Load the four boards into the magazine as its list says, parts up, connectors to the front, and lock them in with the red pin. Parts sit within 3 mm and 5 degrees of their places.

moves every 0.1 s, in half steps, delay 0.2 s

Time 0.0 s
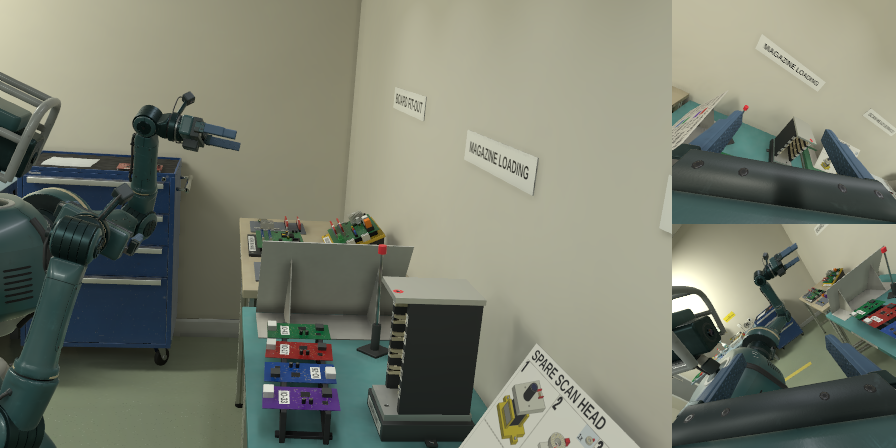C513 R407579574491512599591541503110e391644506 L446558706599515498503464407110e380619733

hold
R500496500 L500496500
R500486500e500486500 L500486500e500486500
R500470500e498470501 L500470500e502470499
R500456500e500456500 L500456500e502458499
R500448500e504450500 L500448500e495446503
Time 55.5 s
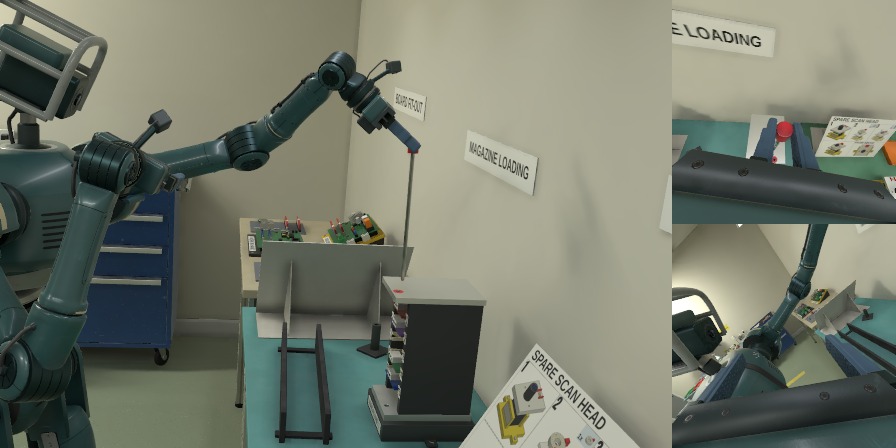C513 R428548560501512599591541494110e406613494 L545545628577564498497500400021e457556665

L498504489
L498504489498500501500
L498506489
L496506490
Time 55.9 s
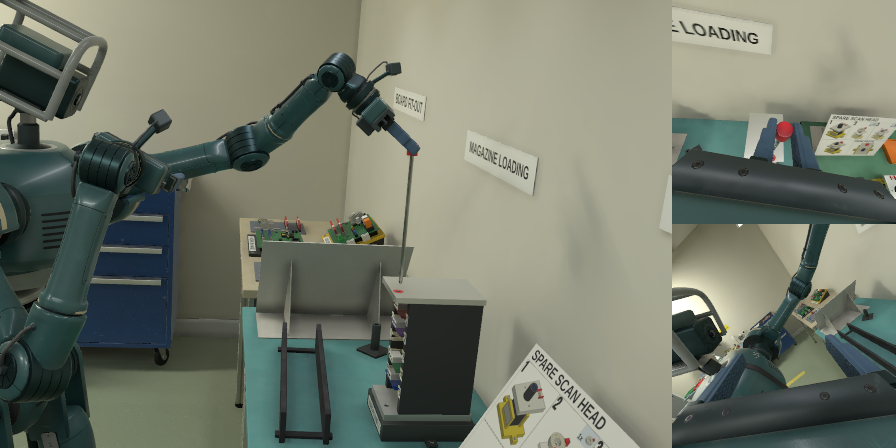C513 R428548560501512599591541494110e406613494 L545546625576565498497500400021e457556664

L496506490
L499508494
L500510496
L502510499
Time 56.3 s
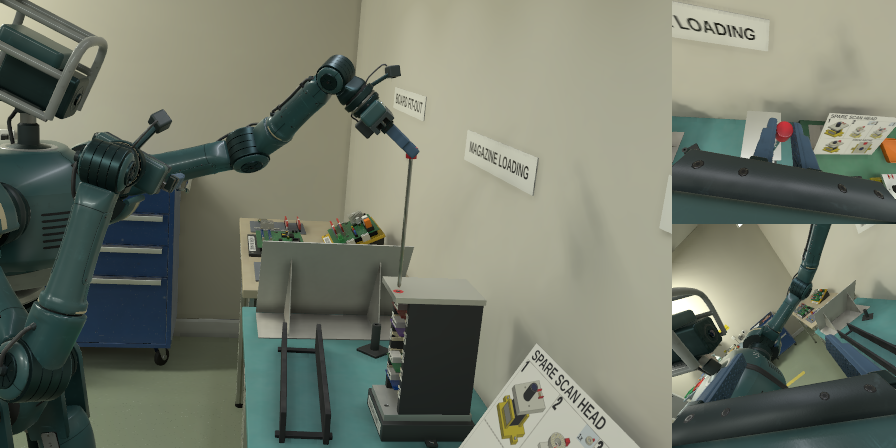C513 R428548560501512599591541494110e406613494 L544547624576565498497500400021e457556664

L500510500
L498510501
L498510501
L500512500501500502500
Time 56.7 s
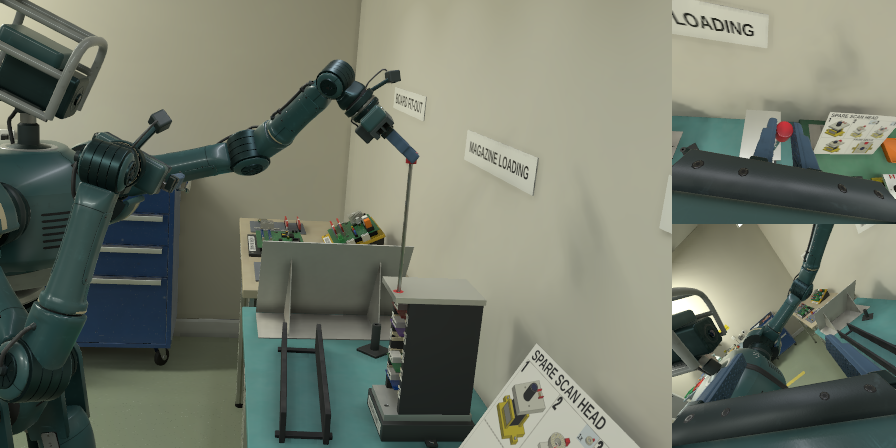C513 R428548560501512599591541494110e406613494 L544549623576565498497500400021e458558664

L500512500
L499510498
L500508500
hold
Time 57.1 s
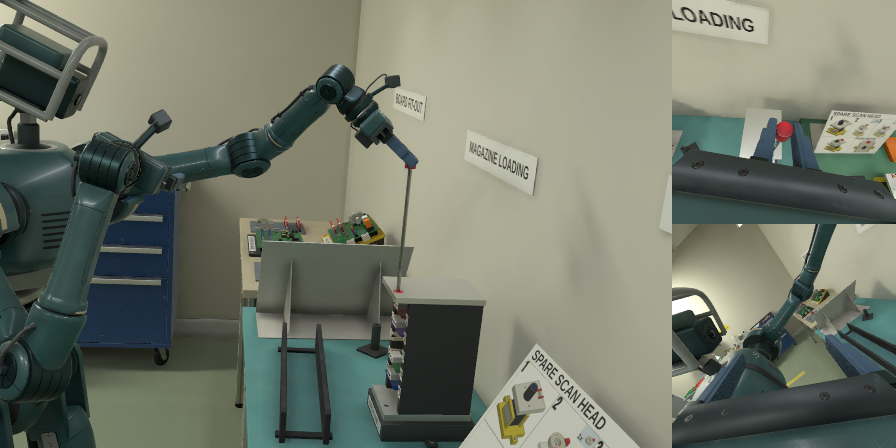C513 R428548560501512599591541494110e406613494 L544552623576565498497500400021e458559665

hold
hold
L497516499499500498500
L496534500
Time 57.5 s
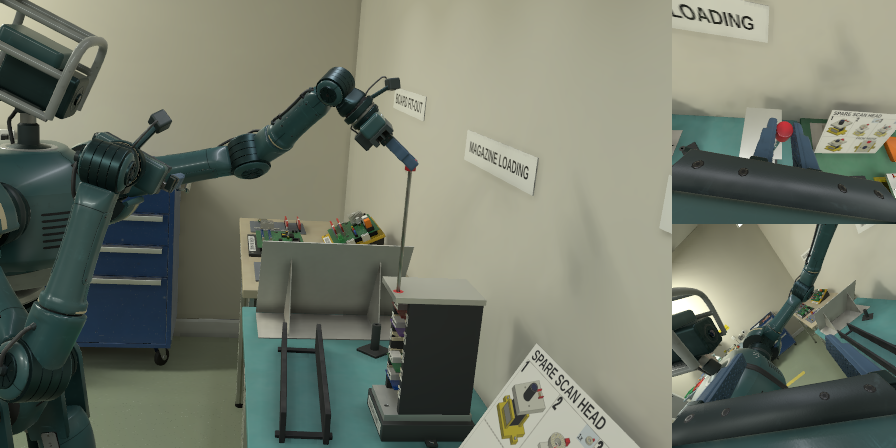C513 R428548560501512599591541494110e406613494 L544553623576565498497500400021e458560665

L497556499499500498500
L500568500
L499580498500502500500
L499584498e496546531
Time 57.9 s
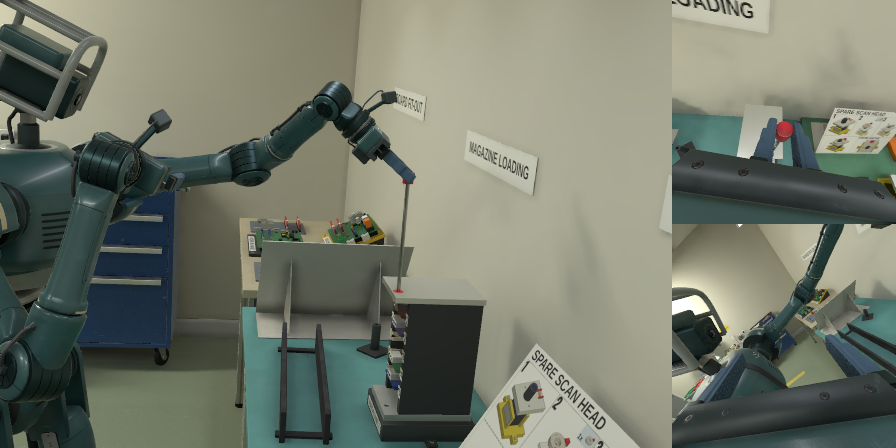C513 R428548560501512599591541494110e406613494 L544561623576564498498500400021e458565669

L500586500e494540529
L500582500
L500568500
L499550498
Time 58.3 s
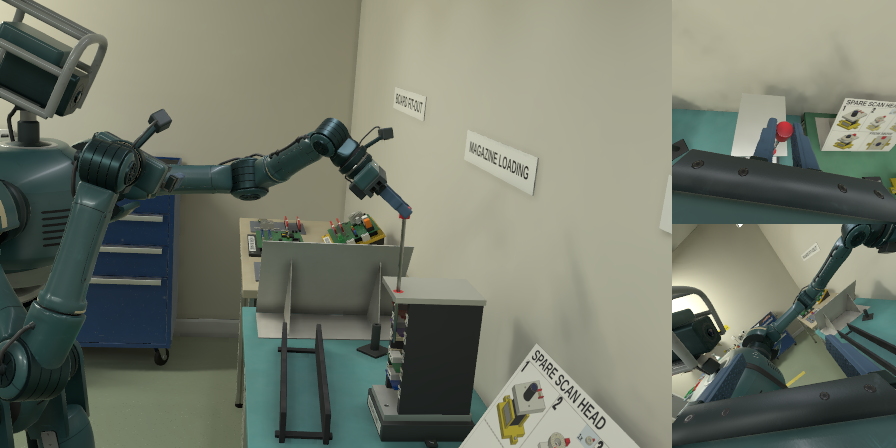C513 R428548560501512599591541494110e405613494 L544579623577564498497500400021e458575675

L499524498
L499508498
hold
hold
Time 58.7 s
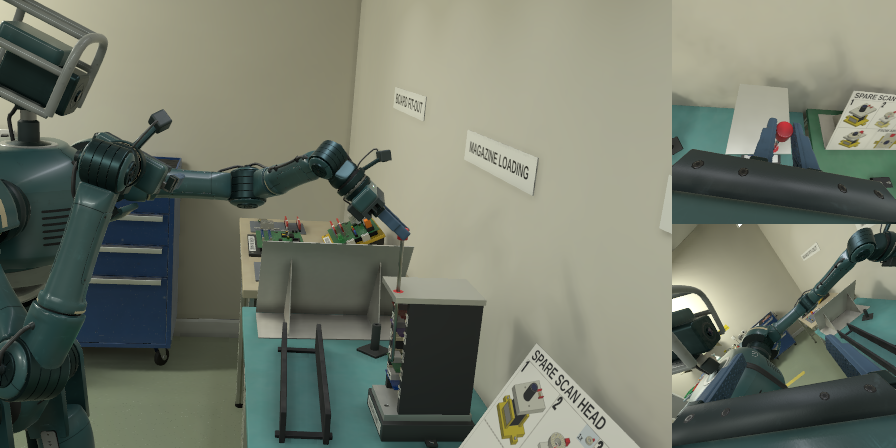C513 R428548560501512599591541494110e405613494 L544588623577564498497500400021e457580677

L503520501498500504500
L506542501496500505500
L504568502
L502580499497500502500
L499576498
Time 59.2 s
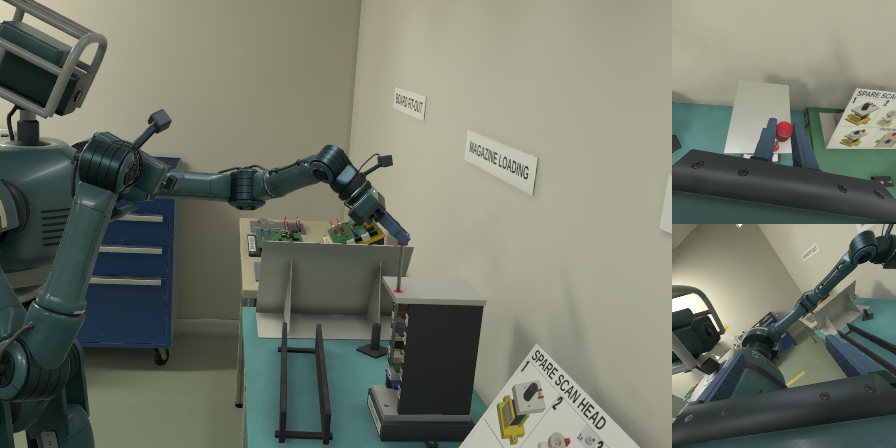C513 R427548560501512599591541494110e405613494 L544592624576566498497499400021e456582677

L499558498
L499530498
hold
L499500498
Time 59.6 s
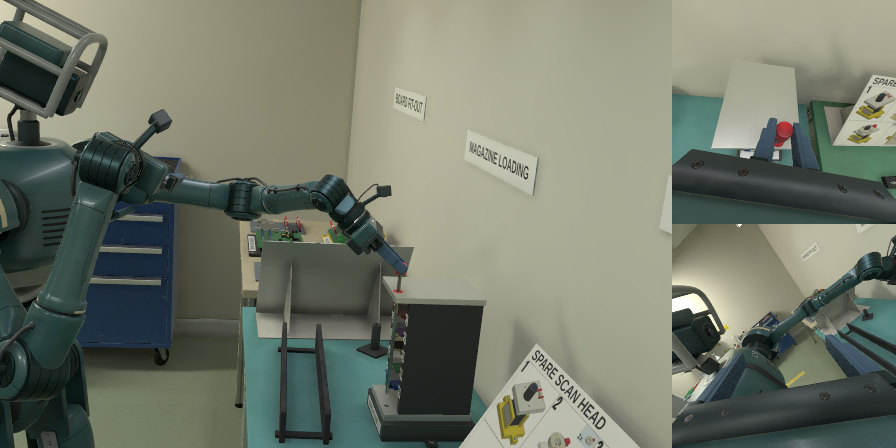C513 R428548560501512599591541494110e405613494 L545607624575566497497498400021e455589679

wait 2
L501504497
L501510497
L501512497
L501512497
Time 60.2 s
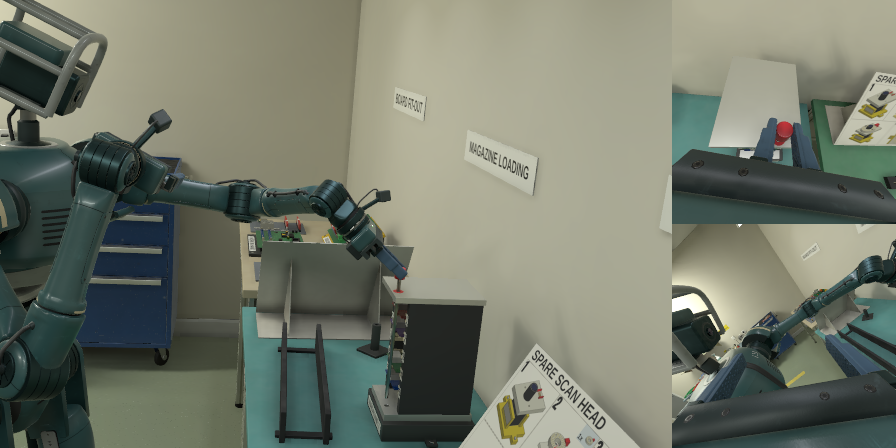C513 R428548560501512599591541494110e405613494 L545609624575566497498498400021e455589679

L501510497
L501512497
L501512497
L501512497
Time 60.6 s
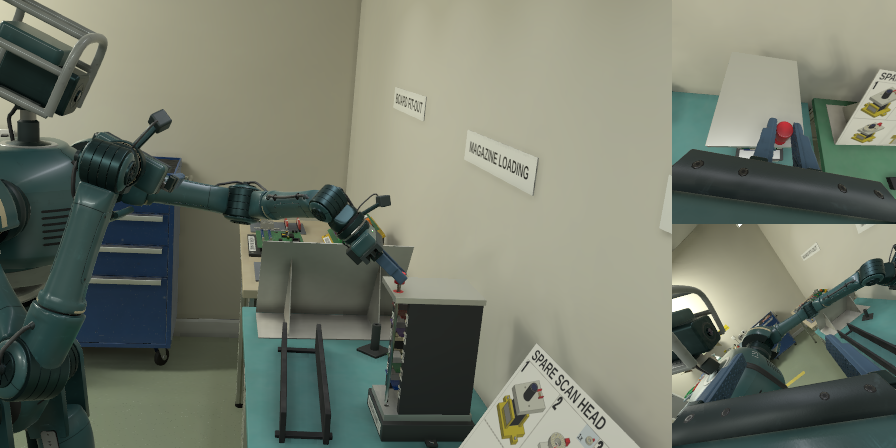C513 R428548560501512599591541494110e405613494 L545611624575566497498498400021e454590679

L499512498
L499512498
L501514497500500500500
L501512497
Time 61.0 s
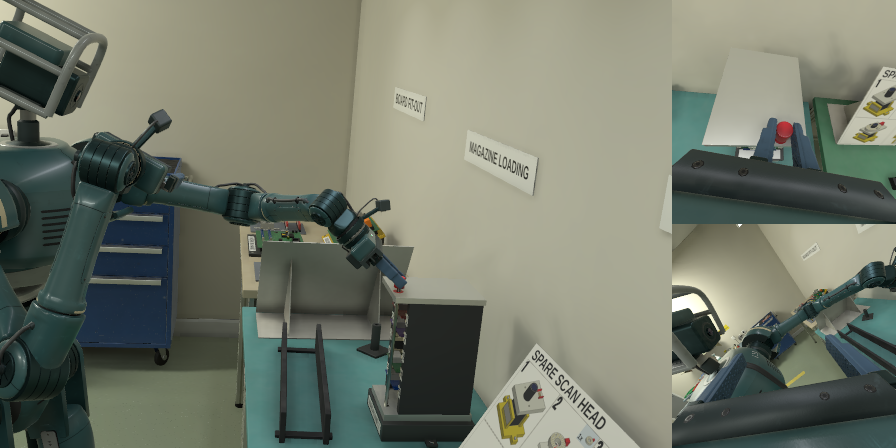C513 R427548560501512599591541494110e405613494 L545614624575566497498499400021e454592680

L499508498
hold
hold
L499500498
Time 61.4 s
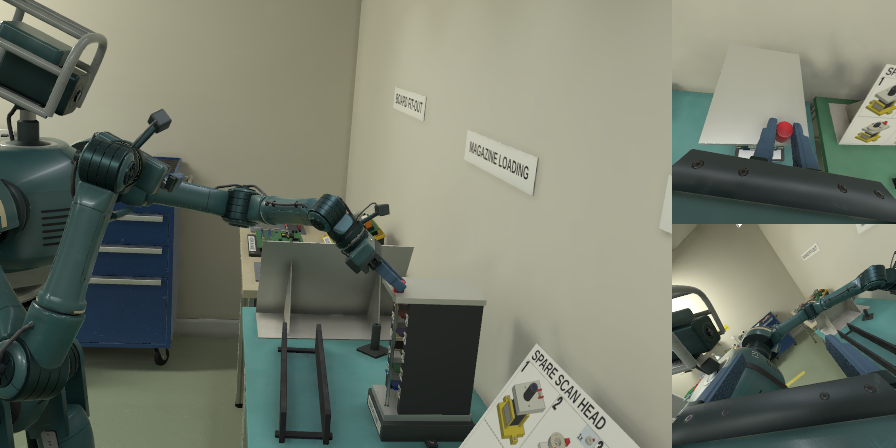C513 R427548560501512599591541494110e405613494 L545616624575566498498499400021e454592680

hold
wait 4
L501500497500500500529
hold
hold
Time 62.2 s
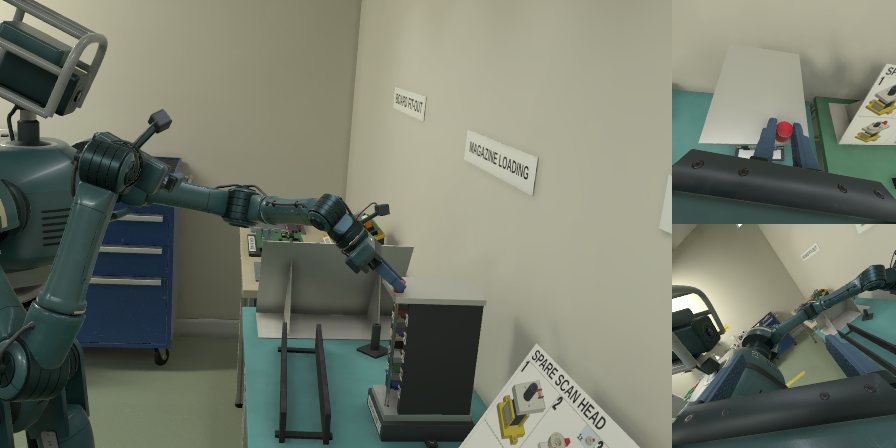C513 R428548560501512599591541494110e405613494 L545616624575566498498499400021e454592680

hold
L499500503
hold
hold
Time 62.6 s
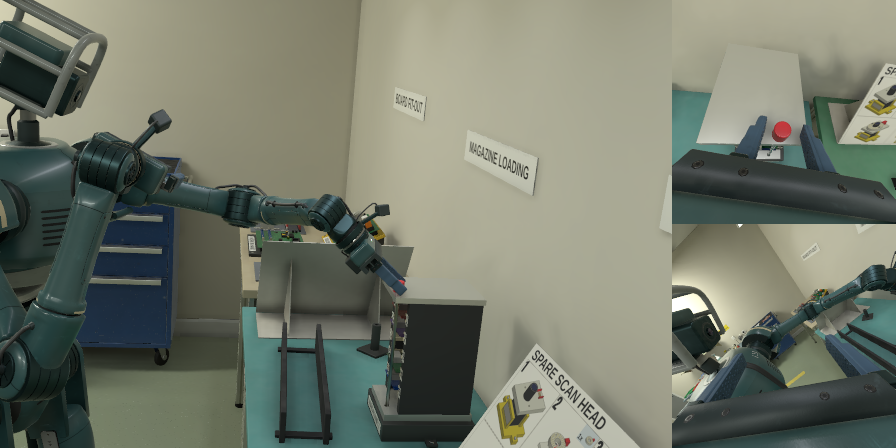C513 R428548560501512599591541494110e405613494 L545616623575566497498499400050e454592679

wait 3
L493494500
L478482502
L462466502
L445450503
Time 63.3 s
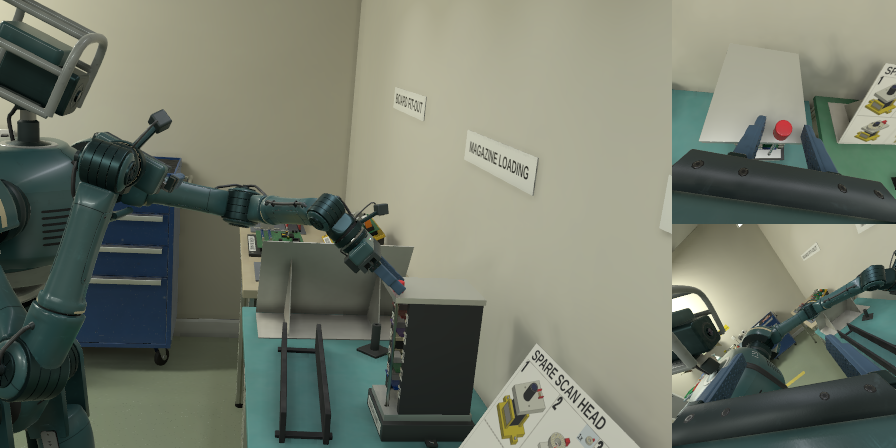C513 R428548560501512599591541494110e405613494 L544615623575566498498499400050e454592680

L436442502
L431440502
L437448504
L448456504
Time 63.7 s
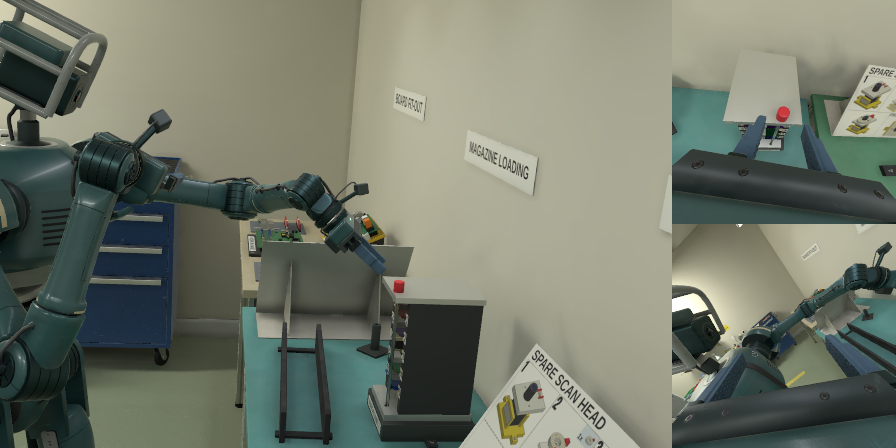C513 R427548560501512599591541494110e405613494 L532604624576565497498499400050e452589685

L466472502
L486486499
hold
hold
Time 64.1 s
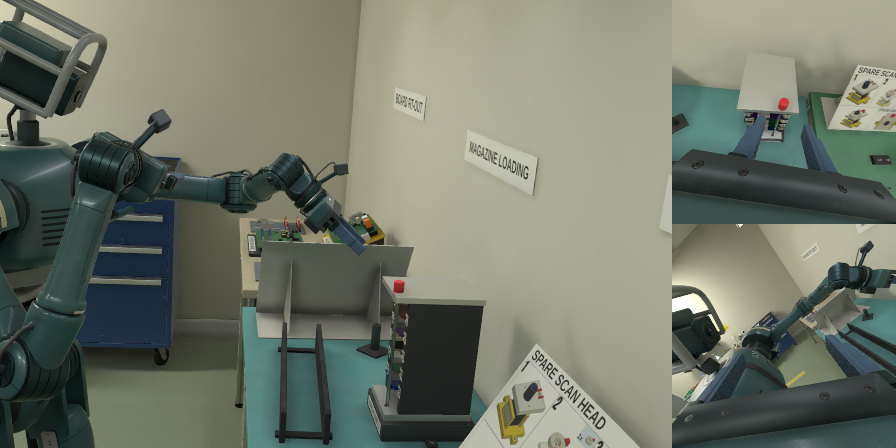C513 R427548560500512599591541494110e405613494 L522596624576565497498499400050e451586689

hold
hold
hold
hold
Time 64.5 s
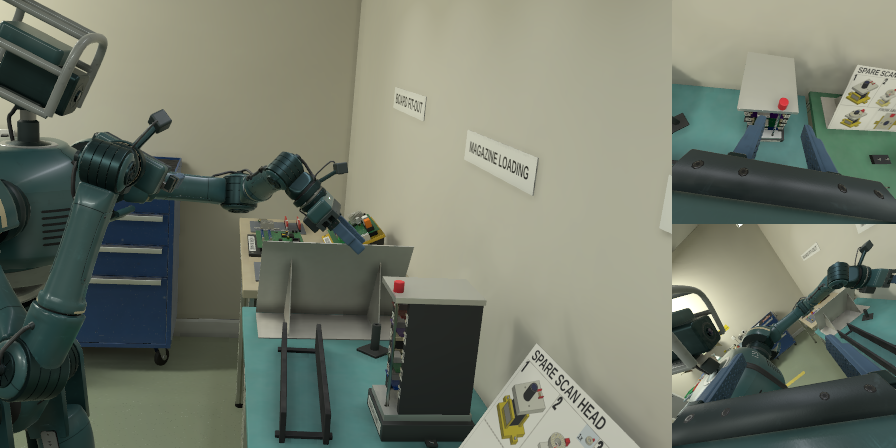C513 R428548560501512599591541494110e405613494 L522596624575566498498499400050e451586689

hold
hold
hold
hold
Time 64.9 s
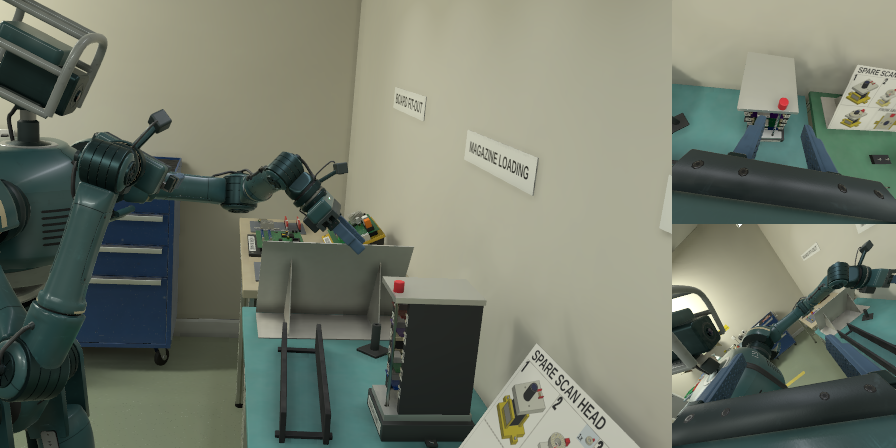C513 R428548560501512599591541494110e405613494 L522596624575566498498499400050e451586689

done
